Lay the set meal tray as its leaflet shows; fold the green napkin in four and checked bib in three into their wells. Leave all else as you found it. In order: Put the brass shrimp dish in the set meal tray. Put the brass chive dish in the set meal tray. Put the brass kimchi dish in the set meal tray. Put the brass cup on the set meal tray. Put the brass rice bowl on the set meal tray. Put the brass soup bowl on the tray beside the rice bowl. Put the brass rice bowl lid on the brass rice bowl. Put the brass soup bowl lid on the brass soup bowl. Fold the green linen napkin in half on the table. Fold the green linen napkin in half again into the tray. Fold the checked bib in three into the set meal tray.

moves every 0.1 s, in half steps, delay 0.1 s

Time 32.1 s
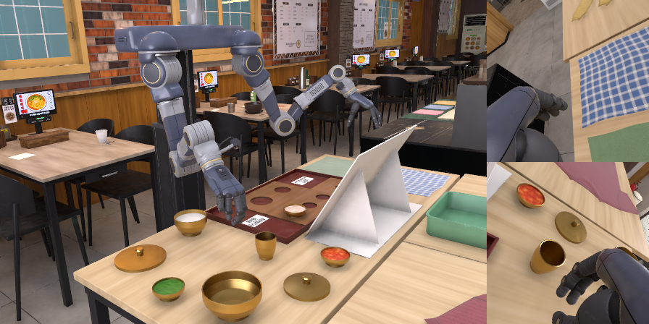C517 R490615502499600500564500423012t515534624i524561625m506561625r490540566l478540559e443600583 L618594672500600500406500535096t515512623i521394624m504394625r487393622l472396602e535590681

R557498568501488498500t500504500i500495500m500495500
R555498567501490498500t499504500i500495500m500495500
R555500567500490500500t499504500i500495500m500495500
R556498565500490500500t500504500i500495500m500495500
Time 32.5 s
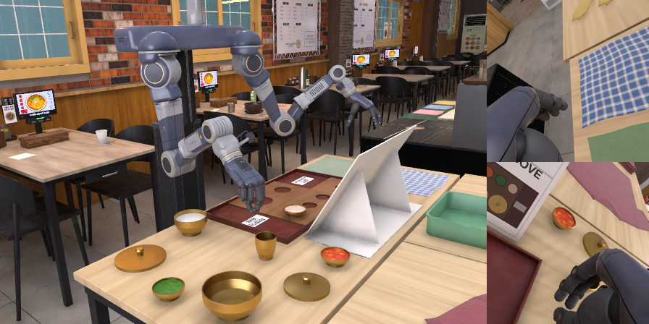C517 R503615517500600500570500429002t515538624i524555626m506554626r490540566l478540559e438601585 L618594672500600500406500535096t515512623i521394624m504394625r487393622l472396602e535590681

R556498565503490499500t500504500m500499500
R557500568503488499500t501509497i499495498m500496498r500500499
R556500570500488500500t502516494i498492497m499492496r500500497l501500498
R555500567500490500500t502520492i497490496m499489495
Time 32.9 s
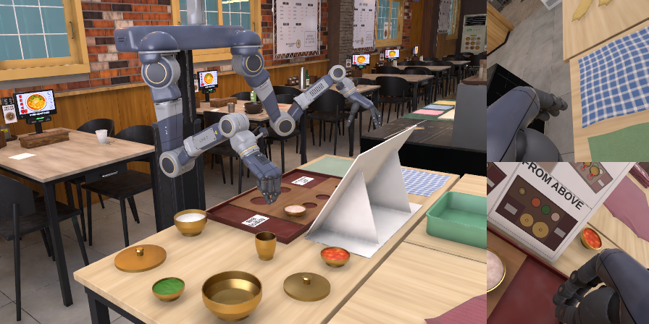C517 R516615532500600500576500435000t515543624i524551625m506551625r490540565l478540559e439601585 L618594672500600500406500535096t515512623i521394624m504394625r487393622l472396602e535590681

R555502567500490500500t502518492r500500497l501501497e522496510
R555502567501490498500r500500497
R556500570501490498500t502516493l501500498
R556504565500490500500r500500497l500500498
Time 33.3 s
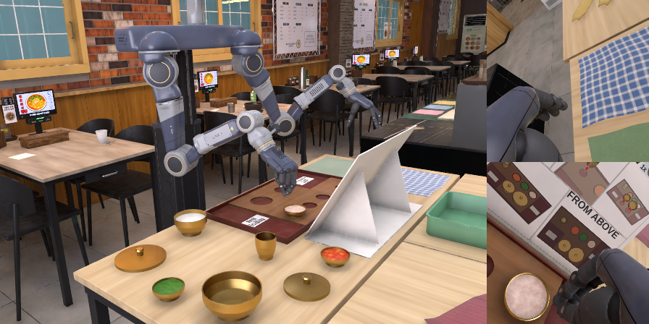C517 R528616547500600500581500441000t515545623i524550625m505549625r490540562l479540556e443600587 L618594673500600500406500535096t515512623i521394624m504394625r487393622l472396602e535590680

R558508562500490500500t502516493l500500498
R559514558501490498500r500501497l500500498
R556522554501492498500l500501498
R544534542r500501498l500501498
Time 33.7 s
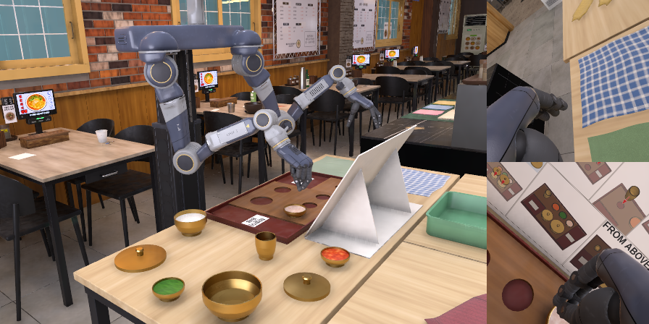C517 R542618561500600500585500447000t515545623i524550625m505549625r490540559l478540553e450599588 L618594673500600500406500535096t515512623i521394624m504394625r487393622l472396602e535590680

R529542524500496500500r500501499l500501498
R513538510r500501499
R501530503r500501499
R496518500r500501499
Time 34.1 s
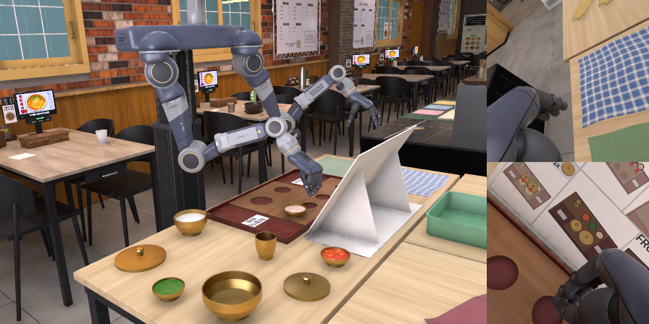C517 R548627565499600500586501449000t515545623i524550625m505549625r490541557l478541551e451598589 L618594673500600500406500535096t515512623i521394624m504394625r487393622l472396602e535590680

Rr499502499
hold
hold
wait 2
R496498498
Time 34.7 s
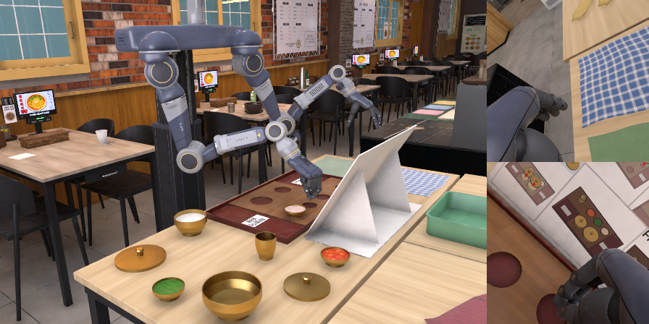C517 R547628565500600500586500449000t515545623i524550625m505549625r489543556l478541551e450599588 L618594673500600500406500535096t515512623i521394624m504394625r487393622l472396602e535590680

hold
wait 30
R495480497t502510496i499496498m500497498r500500501l500500501
R491460496t500487503i502515503m501518503r501498503l501498502
R481446485500504500500t500459503i503537503m501541502r500498507l500499504
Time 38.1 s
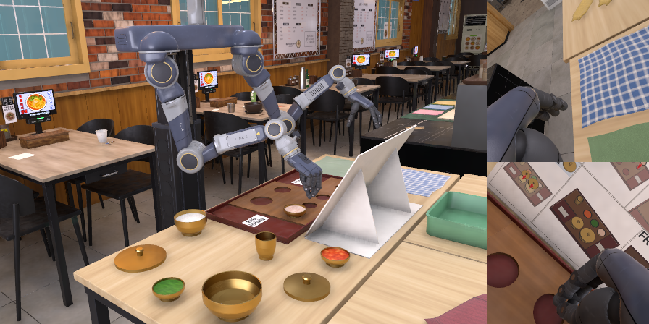C517 R547624565500600500586500449000t515544623i524553626m506552625r490543557l478541552e451598589 L618594672500600500406500535096t515512623i521394624m504394625r487393622l472396602e535590680

R468444470500506500500t500455502i500545500m501543501r500498508l501498506
R451456453500510500500t500461498i499530498r500499506l501499505
R435472440500514500500i497517496m500516497r500499503l501499504
R430480433500514500500i499507498r500500502
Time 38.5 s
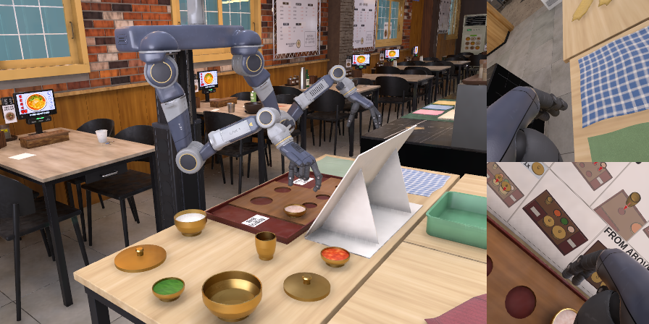C517 R537615555500600500582500443083t515497625i525595626m507595626r490540565l479539558e448599587 L618594673500600500406500535096t515512623i521394624m504394625r487393622l472396602e535590680

R431482431500514500500r500500501
R431484429500514500500t500499500l500500501
R432488427500512500500
R435496426499512502500
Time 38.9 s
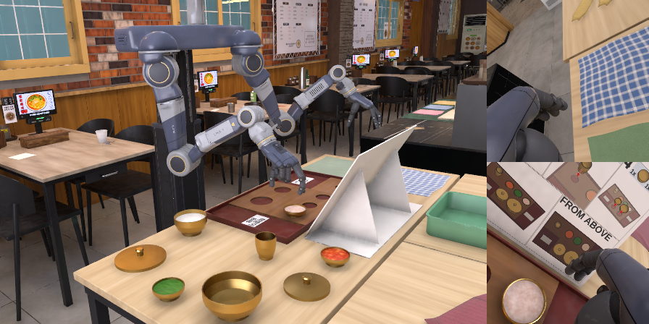C517 R522611540501600500576500435090t515494624i524599625m507600625r490540566l479539559e443600585 L618594672500600500406500535096t515512623i521394624m504394625r487393622l472396602e535590680

R437502427499512502500
R438504425500512500500
R437502422500512500500
R436500424500512500500e512500499
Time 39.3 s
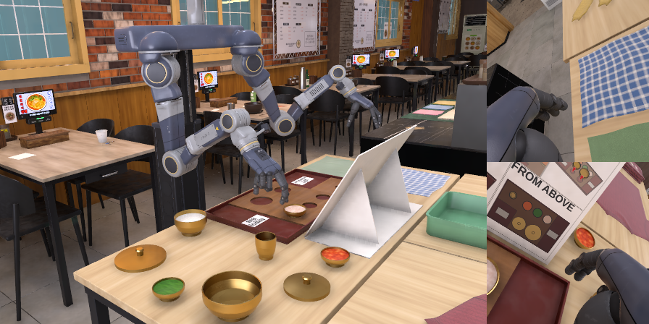C517 R509612523500600500570500428090t515494624i524599625m507600625r490540566l479539560e441601584 L618594672500600500406500535096t515512623i521394624m504394625r487393622l472396602e535590680

R435498426500512500500e516498499
R436500429500512500500e519498493
R435500426500512500500
R438500425498512499500
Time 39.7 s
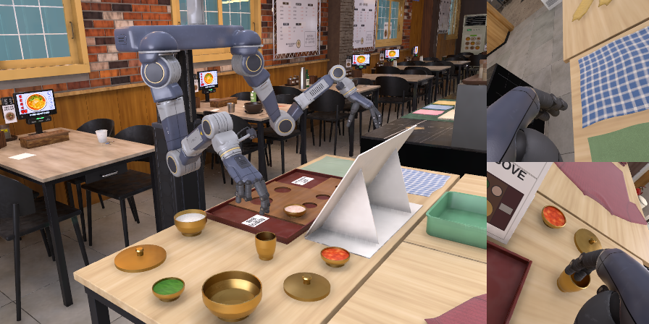C517 R495612507500600501563501422090t515494624i524599625m507600625r490540566l479539560e445600583 L618594673500600500406500535096t515512623i521394624m504394625r487393622l472396602e535590681

R438500425497512501500
R438500425499512502500
R438498425500512500500
R436498424498512499500
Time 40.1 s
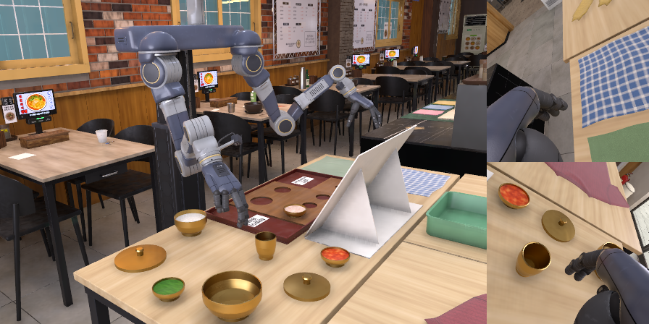C517 R482612490500600501556501417090t515494624i524599625m507600625r490540566l479539560e453598576 L618594672500600500406500535096t515512623i521394624m504394625r487393622l472396602e535590681

R433500425498512499500
R433500425500512500500
R435500426500512500500e529474441
R439500428499512502500
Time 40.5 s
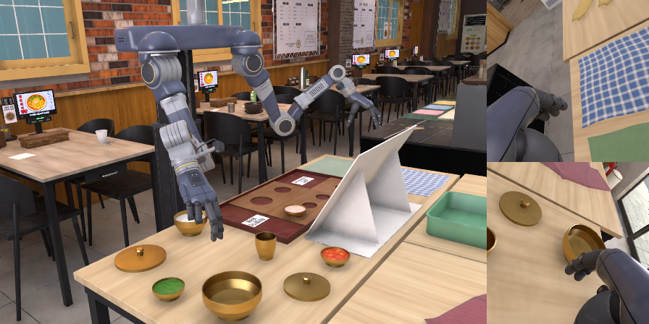C517 R468612474501600501548501412090t515494624i524599625m507600625r490540566l479539560e459593563 L618594672500600500406500535096t515512623i521394624m504394625r487393622l472396602e535590681

R440502429497512501500
R445512428497510501500
R452526427500508500500
R459540426
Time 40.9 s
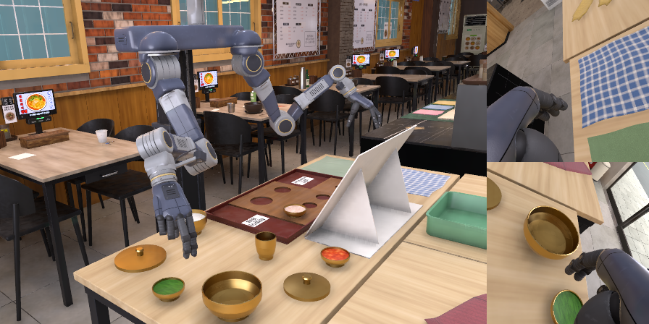C517 R457615458500600501541501409090t515494624i524599625m507600625r490540566l479539560e460587550 L618594672500600500406500535096t515512623i521394624m504394625r487393622l472396602e535590681

R466548434
R480532462497500501500
R494510489
hold
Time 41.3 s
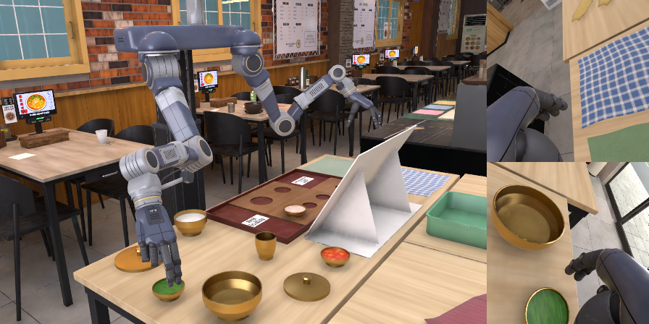C517 R452622448500600501541501409090t515494624i524599625m507600625r490540566l479539560e458584543 L618594672500600500406500535096t515512623i521394624m504394625r487393622l472396602e535590681

hold
hold
hold
R499502502
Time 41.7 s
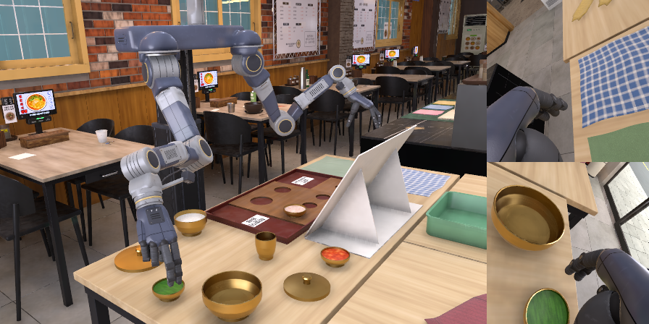C517 R452622448500600500541500409090t515494624i524599625m507600625r490540566l479539560e458584543 L618594672500600500406500535096t515512623i521394624m504394625r487393622l472396602e535590681

hold
hold
hold
R499514502
R498528499
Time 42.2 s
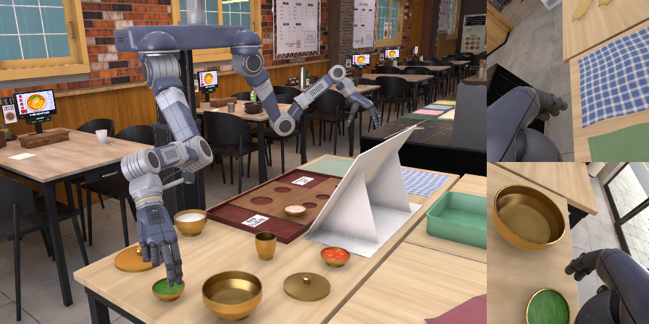C517 R452622448500600500541500409090t515494624i524599625m507600625r490540566l479539560e457585544 L618594672500600500406500535096t515512623i521394624m504394625r487393622l472396602e535590681

R498534499
R497534501
R499530502
R499526502
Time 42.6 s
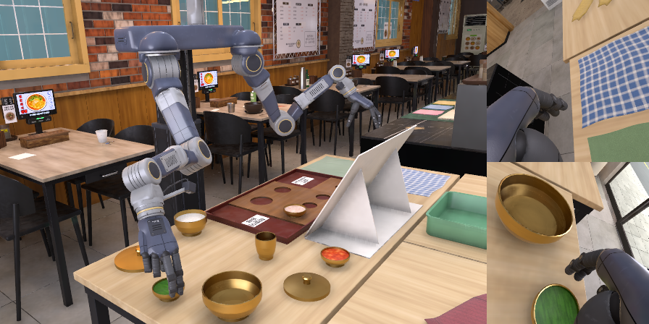C517 R452630448500600501541501409090t515494624i524599625m507600625r490540566l479539560e456586545 L618594672500600500406500535096t515512623i521394624m504394625r487393622l472396602e535590681

R499520502
R499514502
hold
hold
